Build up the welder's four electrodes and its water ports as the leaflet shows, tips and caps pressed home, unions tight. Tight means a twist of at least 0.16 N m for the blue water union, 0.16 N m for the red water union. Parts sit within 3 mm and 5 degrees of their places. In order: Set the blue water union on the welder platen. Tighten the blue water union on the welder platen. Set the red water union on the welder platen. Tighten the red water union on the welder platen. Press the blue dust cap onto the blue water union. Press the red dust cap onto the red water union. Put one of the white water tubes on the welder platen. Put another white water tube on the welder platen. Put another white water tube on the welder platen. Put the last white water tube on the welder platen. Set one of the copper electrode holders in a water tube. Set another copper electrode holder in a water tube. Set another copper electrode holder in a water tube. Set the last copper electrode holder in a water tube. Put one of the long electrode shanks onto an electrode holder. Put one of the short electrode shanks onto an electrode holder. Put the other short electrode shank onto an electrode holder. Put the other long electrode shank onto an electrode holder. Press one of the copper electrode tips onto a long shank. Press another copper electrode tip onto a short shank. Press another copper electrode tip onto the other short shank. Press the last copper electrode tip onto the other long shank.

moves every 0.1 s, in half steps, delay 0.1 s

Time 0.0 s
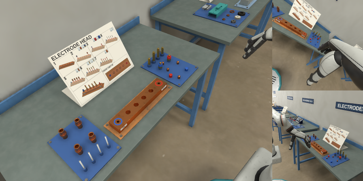C547 R623640405500600499433500574136t521485675i530648677m506649678r482650673l460647646e607557292

hold
B505500500
B517501500
B532503500
B545504499
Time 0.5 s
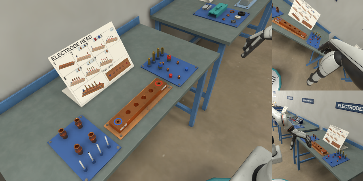C547 R621640408499600500433500574136t521484675i530648677m506649678r482650673l460647646e605557294

B553505499
B555505499
B551504500
B541503500
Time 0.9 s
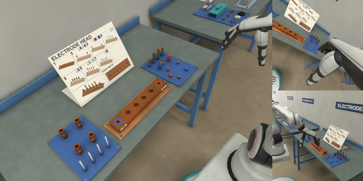C547 R604640424500600499433500575136t521484675i530648677m506649678r482650673l460647646e589557309

B527502500
B511501500
hold
hold
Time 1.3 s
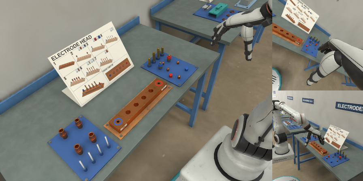C547 R597640431500600499433501574136t521484675i530648677m506649678r482650673l460647646e580557318

hold
hold
hold
hold
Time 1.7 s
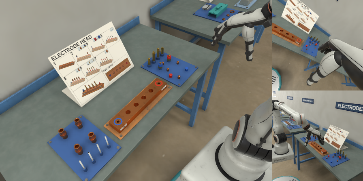C547 R597640430500600499433501575136t521484675i530648677m506649678r482650673l460647646e581557317

hold
R500508500e500508500
R500520500e500522500
R500534500e500536500
R500544500e500542500
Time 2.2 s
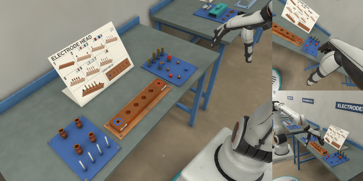C547 R597643431500600499433501575136t521484675i530648677m506649678r482650673l460647646e581559317

R498556499e502544501
R498550499e500542500
R500542500e500542500
R500538500e500542500
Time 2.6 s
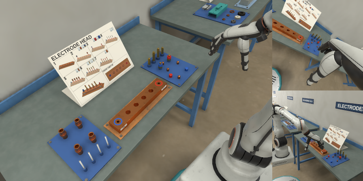C547 R597654430500600499433501575136t521484675i530648677m506649678r482650673l460647646e581568318

R500542500e500542500
R500542500e500542500
R500540500e500542500
R500540500e500542500
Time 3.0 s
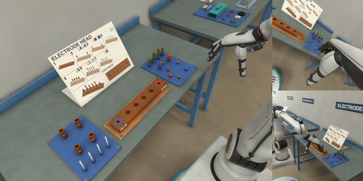C547 R597663431500600499433501575136t521484675i530648677m506649678r482650673l460647646e581578318

R500536500e499542497
R498524499e498538496
Re499520497
hold
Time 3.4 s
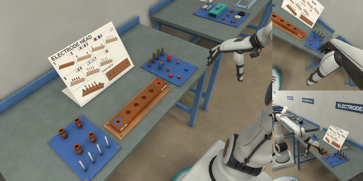C547 R597670430500600499433500575136t521484675i530648677m506649678r482650673l460647646e581587317

hold
hold
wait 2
Rr500498500
Ri502500500m501500500r500472500l501489505
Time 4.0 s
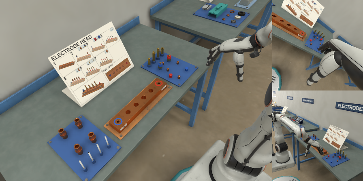C547 R597670430500600499433500575136t521484675i530648677m506649678r482650673l460647646e581587317

Ri503500500m502500500r501427480l505450508
Ri503500500m503500500r503412438l510414480
Rr503441426l509423439
R500500500r502480445l506459437
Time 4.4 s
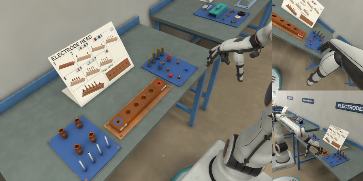C547 R597670430500600499433501575136t521484675i533648677m508649678r484563633l466574643e581587317

Rl501495459
Rr501500493l501501490
R496500502t500502501i500494501m500497500l500502494
R480494513500494500500t500508501i500489501m500492500l500501497
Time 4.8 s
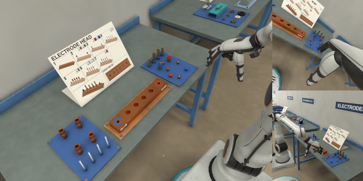C547 R597670431500600499433500575136t521484675i533648677m509649678r486557595l470554588e581587317

R460490530500488500500t500512502i501486501m500488500
R437492548500480500500t500514501i501489500m500488500
R420494561500472500500i500489500m500488500
R416498563502468501500i500489500m500488500
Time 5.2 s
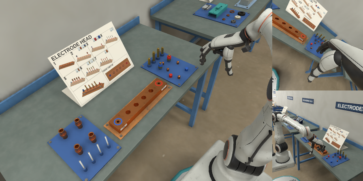C547 R587668438501600499425501566116t521497677i534632678m509636678r486557594l470556585e584586322

R416502563503466502500i500489500m500488500
R421504559503464502500t500501498i500489500m500488500
R422506558501462503500t500507499i500489500m500488500
R426506555501464503500t500511500i500489500m500488500
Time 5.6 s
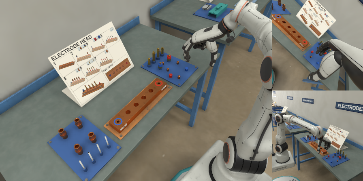C547 R569669452502600499410502544096t522502677i534618678m509621678r486557594l470556585e587587339

R430508553502464504500t500511500i500488500m500488500
R431510551502464504500t500512500i500488500m500488500
R432512552502464504500t500511500i500487500m500488500
R430516553502464504500t500511500i500488500m500488500
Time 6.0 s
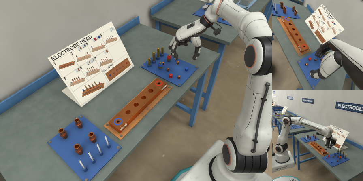C547 R553671463501600499402501518067t522516677i534603678m509605678r486557594l470556585e586592359

R427520554502466501500t500511500i500494500m500490500
R423526556502466501500t500511500i500496500m500495500
R424534559501466503500t500511500m500497500
R430550553501470503500t500512500
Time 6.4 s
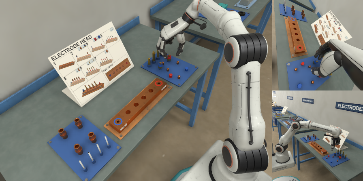C547 R537676476501600499400501491044t522529677i534594678m509594678r486557594l470556585e581602379

R443560542502476501500t500504499i500497499m500497499
R466556524503484502500t501515496i499492497m500492497r500501497l501500497
R488544509503492502500t500503500i500501500m501500500r499500500l501500500
R500522500t500509498i499498499m500497499r500500499l500500499
